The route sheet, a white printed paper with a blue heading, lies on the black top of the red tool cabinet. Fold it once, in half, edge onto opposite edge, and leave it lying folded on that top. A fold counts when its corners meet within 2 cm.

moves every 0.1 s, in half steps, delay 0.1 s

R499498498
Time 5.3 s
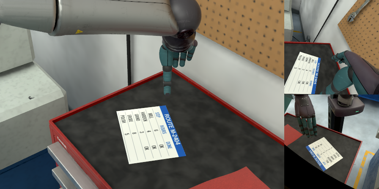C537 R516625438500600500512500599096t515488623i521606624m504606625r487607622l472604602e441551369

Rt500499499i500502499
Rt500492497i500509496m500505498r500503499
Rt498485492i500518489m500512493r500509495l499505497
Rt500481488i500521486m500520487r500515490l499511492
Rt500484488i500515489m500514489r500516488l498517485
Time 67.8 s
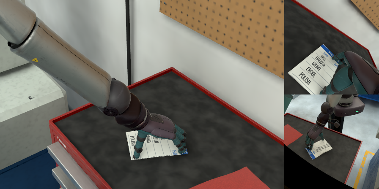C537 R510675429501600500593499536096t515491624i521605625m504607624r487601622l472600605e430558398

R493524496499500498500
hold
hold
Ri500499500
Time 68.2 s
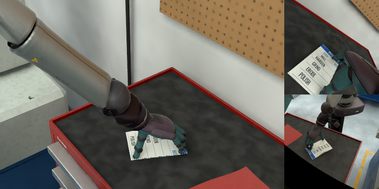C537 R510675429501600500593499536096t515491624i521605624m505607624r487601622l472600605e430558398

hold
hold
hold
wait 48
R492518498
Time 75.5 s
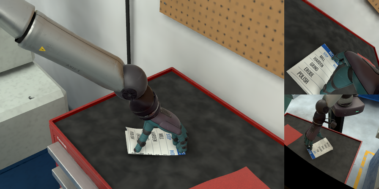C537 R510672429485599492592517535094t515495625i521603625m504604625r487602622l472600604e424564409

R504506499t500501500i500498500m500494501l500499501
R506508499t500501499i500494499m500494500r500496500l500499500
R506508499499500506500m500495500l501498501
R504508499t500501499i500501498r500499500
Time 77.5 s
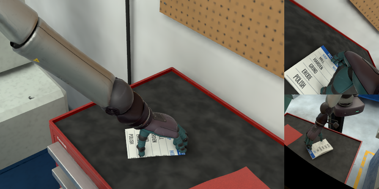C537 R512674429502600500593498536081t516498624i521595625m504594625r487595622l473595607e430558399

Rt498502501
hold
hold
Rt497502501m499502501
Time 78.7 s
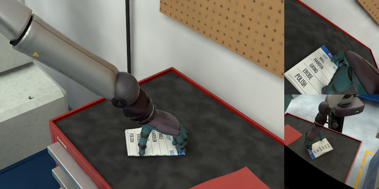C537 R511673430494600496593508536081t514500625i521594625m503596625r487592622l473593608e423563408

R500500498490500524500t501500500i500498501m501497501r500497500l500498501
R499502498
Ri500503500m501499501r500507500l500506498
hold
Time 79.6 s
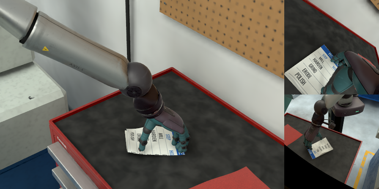C537 R512672430483598491592519535081t515499625i521594626m504596625r487595622l473595607e423567413

R497488497502500499500t500504501i500501500m500498501r500496500l499498501
R497480497506500493500t500508501i500497501m500498500r500495500l500498501e485488486
R495476495507500487500t500503500i500495500m500496500
R494478492508500485500t500500499i500492499m500496499r500495500l500497501
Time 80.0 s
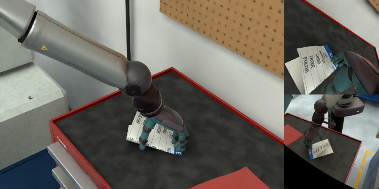C537 R511671430483598492592519535077t515502625i521595626m504593626r487592622l472592608e422566412

R494486490508500485500t500499499i500499499m500496499
R492494490508500485500t500502500i500496500m500495500r500495500l500495501
R493500488508500485500t500504500i500496500m500495500
R490502489508500485500t500510500i500495500m500495500r500495500l500496500
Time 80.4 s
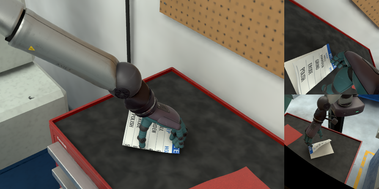C537 R511668429493600497593508536069t515504625i521588625m504588625r488586622l473588609e419562407

R493502488i500495500m500495500r500495500l500496500
R493502488t500508500i500490500m500490500r500490500l500491500
R496506493t500510500i500488500m500488500r500488500l500490500
R497508495t500510500i500488500m500488500r500488500l500490500
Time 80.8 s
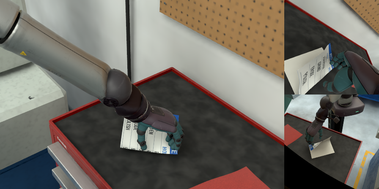C537 R509668427499600500593501536051t515514625i521580625m504580625r488579622l473581610e420559401

Rt500510500i500488500m500488500r500488500l500490500
Rt500510500i500495500m500495500r500494500l500491500
Rt500504500i500494500m500495500r500496500l500495500
R500500498t500505500m500497500l500497500
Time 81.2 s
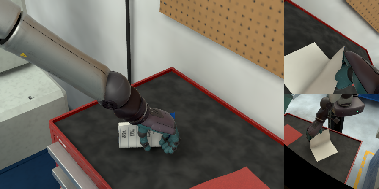C537 R509669427499600500593501536024t515526625i521565626m504565625r488564622l472568610e421558400

Rt500503499m500498500r500495500l500495500
Rt500508498i500496499m500498499r500494500l500494500
Rt500501500i500500499m500499500r500501500l500501499
Ri500501500
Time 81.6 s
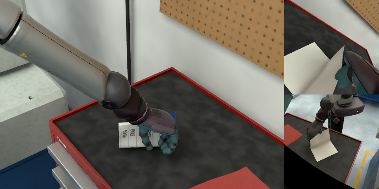C537 R509669427499600500593501536015t515532624i521561625m504563625r488560622l472562610e421558400

hold
Rl500501500
hold
hold
R497502503489502495500
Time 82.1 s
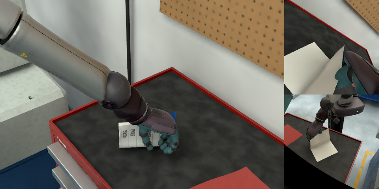C537 R509669427499600500593501536016t515531625i521562625m504562625r487563622l472565609e421558400

R496502507476506490500
R494500517464508485500
R495498521462508485500
R495498519461508484500
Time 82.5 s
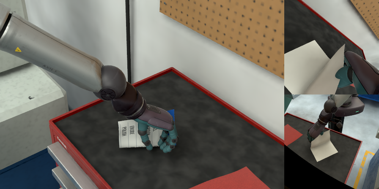C537 R509670428504599486594501533016t515531625i521562625m504562625r487563622l472565609e411567412

R496502518462508487500
R496504518460508486500
R497506520462508489500
R498508518460508488500
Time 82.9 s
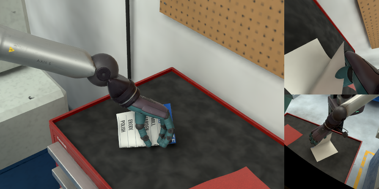C537 R508670431511592463596500528016t515531625i521562625m504562625r487563622l472565609e395589429

R498508518461508491500e470618540
R497508514469508493500e481596528
R500506510481506495500e491566519
R499504504490504498500
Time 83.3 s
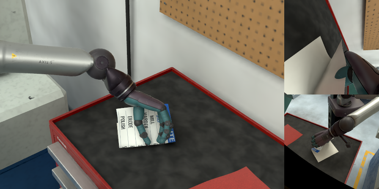C537 R508671433513582444597500523016t515531625i521562625m504562625r487563622l472565609e389609436

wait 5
R502500499
hold
R503498497
R503498497
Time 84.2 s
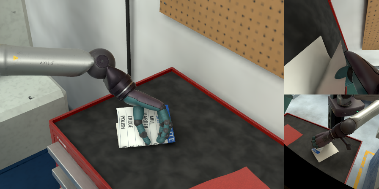C537 R508671434513580441597500522016t515531625i521562625m504562625r487563622l472565609e389614438

hold
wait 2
R500500498
hold
R500502500496500499500
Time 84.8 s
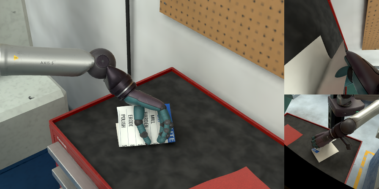C537 R508671434513580441597500522016t515531625i521562625m504562625r487563622l472565609e389614438

R499506504490500498500
R499510506484500496500
R500512508482500496500
R501512506482500498500
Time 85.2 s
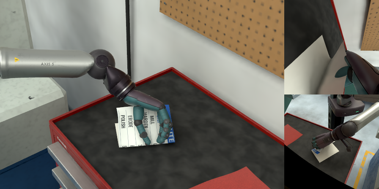C537 R508672435514576437597500522016t515531625i521562625m504562625r487563622l472565609e389617438

R501512504486500499500
R500510502490500498500
R500510500494500499500
R500508500
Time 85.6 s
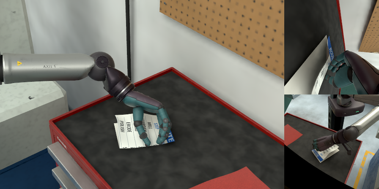C537 R508674435515571431597501522016t515531625i521562625m504562625r487563622l472565609e389623439

R500508498
R500508498
hold
Ri502501501
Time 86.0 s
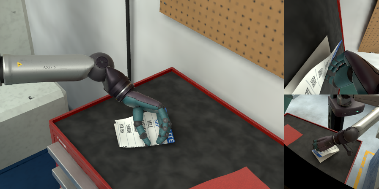C537 R508674436516569430597500522015t515531625i520562625m504562625r487563622l472565609e389624440

hold
hold
hold
R500508498501506515500
R502508499502512527500t500498500i502505501m500502500r500502500l500502500
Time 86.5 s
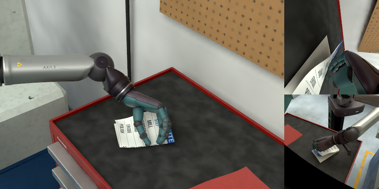C537 R508674436516569430597500522015t515531625i521561625m504562625r487563622l472565609e389624440

R504506499500518535500i502505500
R504506499499522537500t500496500i502507500m500505500r500504500l500505500
R500506500499524531500i502508501
R496506499501524523500t500495500i502510501m500505500r500505500l500505500
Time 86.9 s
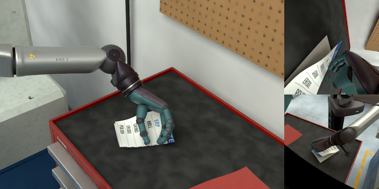C537 R508673436499570429598515514020t515529625i521564625m504565625r487566622l472567609e398618441

R494506501501524515500i502510501
R492506500500522508500t500495500i503512501m500505500r500505500l500504500
R492506500501522504500t500496500i503512501l500504500e523514506
R492508500501520502500t500494500i503513501m500505500r500505500l500505500
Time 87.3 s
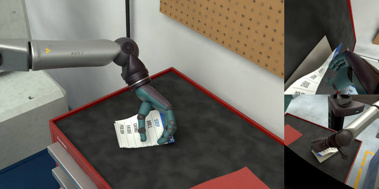C537 R507673436483569430597523500031t515524625i521570624m504570625r487571622l472573609e406616442

R491508502501516502500i503513501
R491508502502514500500t500495500i503514501m500505500r500505499l500505500
R492510500500510498500t500496500i503514501
R492510500500508498500t500495500i504515500m500505500r500505500l500505500
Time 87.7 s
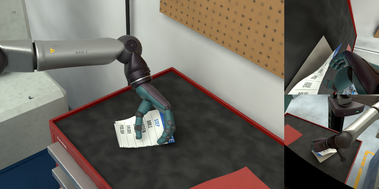C537 R505672437477569432597523490043t515518625i521576625m504576625r487576622l472578609e408618443

R490510500500504498500t500496500i504515500
R490510498500504498500t500495500i504517500m500505500r500505500l500505500
R490510498501502496500i504516500
R492510498499500494500t500495500i505518499m500505500r500505500l500504500
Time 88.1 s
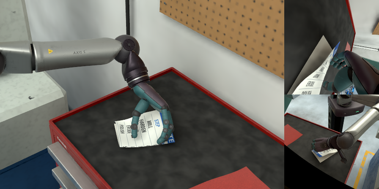C537 R504672437477570432597519486054t515513625i521582625m504581625r487582622l472584609e407619443

R490512498500500490500i505518499l501501501
R492514498499500487500
R492516498498500483500m500501500l500501500
R497518497497500479500
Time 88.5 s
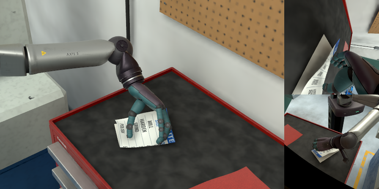C537 R502672438482571432598512486064t515508625i521588626m504586625r487586622l473587610e402622443

R497518497497500479500i505510498
R499518498498500481500i505507499
R499514498499500485500t500501500i502501500r500497500l500497500
Ri500497501
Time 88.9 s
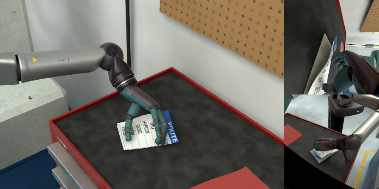C537 R501674438490571430599499485068t515508625i521596624m504586625r487586622l472589609e397629442

Rt502501500i500496501
Ri500496501
hold
R499506496500500500500
hold
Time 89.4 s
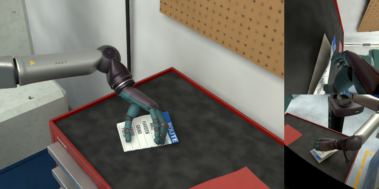C537 R501675438494571430599494486068t511507624i520595625m504586625r487584622l472586609e395631442

hold
hold
hold
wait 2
R499502494504500491500e482522496
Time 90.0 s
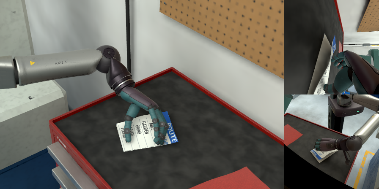C537 R501675438494571430599494486068t511508624i520594625m504586625r487584622l472586609e395631442

R498498491507498481500t504500500i501495500r500503500l500503500
R494494490509498469500
R490492491515496464500t504502501i500496500m500498500r501500500l501500500
R487492493521492464500i500495500r500499500
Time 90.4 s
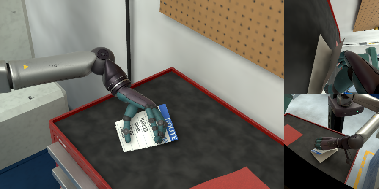C537 R501674438503574432598483486065t511507624i521590625m504586625r487586622l472588609e391634441

R485494492525488465500t504505501i500495500m500495500r500496500l500496500
R488498491525486471500i500495500
R492502492522486476500t505499500i501500500m500499500r500496500l500497500
R494504492519486482500t505503500i500497500m500499500r500495500l500495500
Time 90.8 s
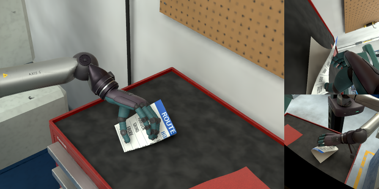C537 R499672438521580444594467488056t510512624i521584625m504581625r488582622l472584609e380639436

R496504493518484484500t505507500i500495500m500497500r500495500
R494506492525480483500t505510500i500493500l500497500
R492506492530476485500t505507500m500496500r500497500l500497500
R489504493537472484500t505508499i500494499m500495499r500495500l500495500
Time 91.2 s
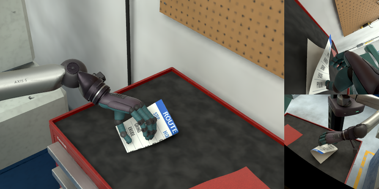C537 R498672437533584457591460493043t511520623i521578625m504579625r488577622l473579609e372640432

R489504493538470487500t504503500m500495499r500494500l500494500
R491504494535470490500t504505500i500494500m500495500r500495500l500495500
R494504492534472494500t503500501i500497500r500496500l500496500
R494504492532472497500t503503500i500496500m500496500r500496500l500497500
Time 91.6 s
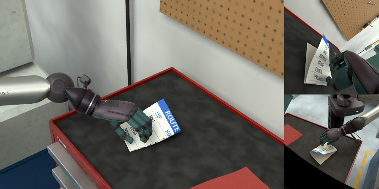C537 R497673438544588481589455500029t513529622i521572625m504573625r488571622l472572610e364634426

R494506492529476499500t502500501m500496500r500496500l500496500
R494506492520482501500t502503500i500496499m500496499r500497500
R493504494512490501500t502499501i500497500m500497500r500497500l500497500
R495504495506496499500t502501500i500496500m500497500r500497500l500497500
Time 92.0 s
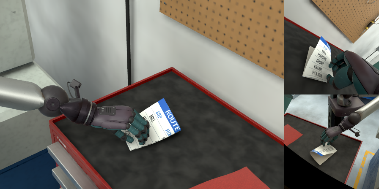C537 R495673438546589501589454505019t514534622i521568624m504568625r488566622l472568610e364613424

R495504497t501498501i500498500
R499504498t501501500i500497499m500497499r500498500l500497500
Rt500502500i500497499m500497499r500498500
R505500497t499489503i500501501m500501501r500503500l500503500
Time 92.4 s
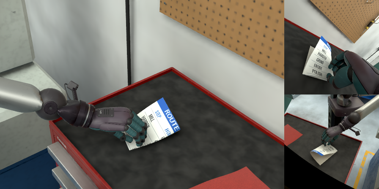C537 R494674438546589503588454505013t516537621i521564624m504565624r488563622l472565610e365609423

Rt499486504r500504500
R503500497t499485504
Rt499485503
Rt499484503
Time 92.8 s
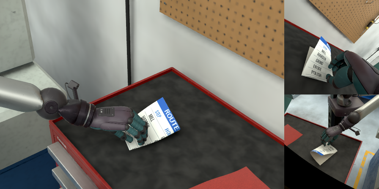C537 R495673438546589503588453505017t516534623i521566625m504566625r488566622l472568610e365608423

Rt499483503
Rt499482503
R501508496500500502500t499479502i500503500m500503500r500503500l500503500
R505508497498502510500t499477502
R507508498498502518500t499476502
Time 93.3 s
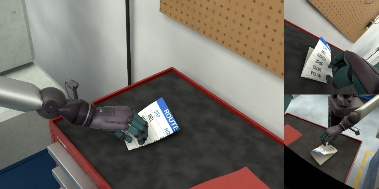C537 R495673438546589503588454505021t516532623i521567625m504568625r488568622l472570610e365608423

R509508498498502526500t498476502
R509508498498502526500t498473501i500503500m500503500r500502500l500503500e549440503
R509508496497504522500t498472501
R509510496497506520500t499473500r500502500
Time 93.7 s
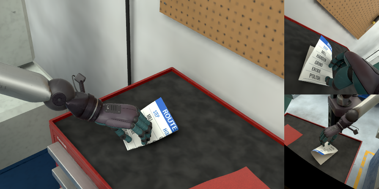C537 R496673438536593502593464504027t515527624i521569625m504570625r488570622l472572610e372598423

R509516498498504526500t499476500
R509520496497502536500
R509522496500500543500t500485500r500497500l500497500
R507524496502500544500t500496500m500499499r500494500l500495500
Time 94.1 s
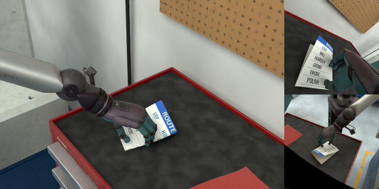C537 R497673438518598500598482502039t515518624i521571625m504572626r488572622l472574610e380592424

R503524497504500534500t500500501
R500522498505498522500
R499520498504498511500t500500501
R499522498
